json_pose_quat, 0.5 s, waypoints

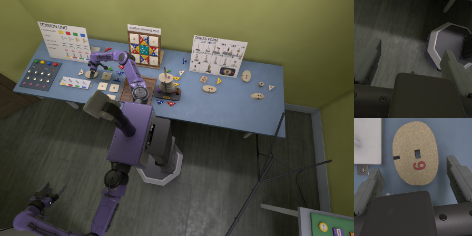R 634 -551 65, 52 10 -85, 18 -98 -1, 94. L 442 350 248, 7 -70 -71, -100 -9 0, 89. Base. Camera -251 224 1331, 7 -35 -93, -98 -18 -1
{"right": {"position": [0.634, -0.551, 0.065], "rotation": [0.028, -0.957, -0.087, -0.275], "gripper": 0.094}, "left": {"position": [0.442, 0.350, 0.248], "rotation": [0.257, 0.682, -0.623, 0.283], "gripper": 0.089}, "base": [0.000, 0.000, 0.000]}

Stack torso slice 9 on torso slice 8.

{"right": {"position": [0.667, -0.548, 0.020], "rotation": [0.031, -0.921, -0.082, -0.379]}}
